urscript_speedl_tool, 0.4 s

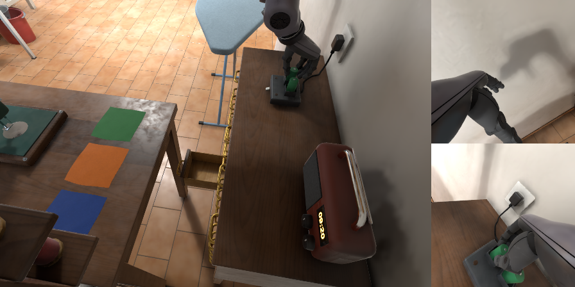R 248 427 575, 0 100 0, 96 0 28, 18, tips 15 29 124, 22 61 125, 5 63 125, -12 56 122, -30 58 109. L 336 214 1160, 0 100 0, -99 0 15, 96, tips 15 12 123, 26 -105 124, 5 -106 125, -16 -106 122, -40 -102 103. Base. Camera 1406, 2 82 57, 100 -2 0

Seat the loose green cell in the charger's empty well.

speedl(in_tool([0.000, 0.000, 0.000, 0.00, 0.00, 0.00]), a=5) # right
rq_move(199) # right
set_thumb([-0.002, -0.029, 0.007]) # right
set_index([0.000, 0.018, 0.004]) # right
set_middle([0.000, 0.015, 0.004]) # right
set_ring([0.000, 0.004, 0.000]) # right
set_little([0.000, 0.004, 0.000]) # right
speedl(in_tool([0.000, 0.000, 0.000, 0.00, 0.00, 0.00]), a=5) # left
rq_move(0) # left
set_thumb([0.000, 0.000, 0.000]) # left
set_index([0.000, 0.000, 0.000]) # left
set_middle([0.000, 0.000, 0.000]) # left
set_ring([0.000, 0.000, 0.000]) # left
set_little([0.000, 0.000, 0.000]) # left
set_base([0.000, 0.000, 0.000])
